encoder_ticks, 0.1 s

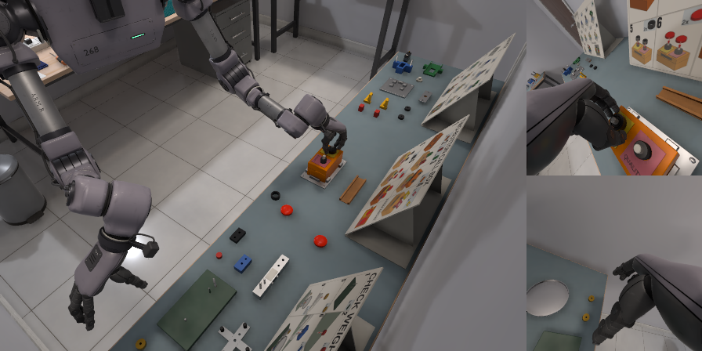R joints 28 1 98 140 111 -110, 562 -289 1039, 11 -1 -99, 5 -100 2, 96, tips 15 -12 123, 26 105 124, 5 106 125, -16 106 122, -40 102 103. L joints 1 20 89 -17 -86 86, 412 504 889, 2 -1 -100, -9 -100 1, 34, tips 15 -22 124, 23 -71 125, 5 -72 125, -11 -40 66, -27 -38 59. Torso joints 576. Base. Camera 988 -228 1720, -55 41 -73, 62 79 -2
2365,2062,3157,3645,3312,791,96,15,-12,123,26,105,124,5,106,125,-16,106,122,-40,102,103,2061,2275,3058,1860,1069,3029,34,15,-22,124,23,-71,125,5,-72,125,-11,-40,66,-27,-38,59,576,0,0,2048

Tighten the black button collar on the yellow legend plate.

2365,2062,3157,3645,3312,791,96,15,-12,123,26,105,124,5,106,125,-16,106,122,-40,102,103,2179,2240,2925,1834,904,3264,33,15,-24,124,23,-71,125,5,-71,125,-11,-40,66,-27,-38,60,576,0,0,2048
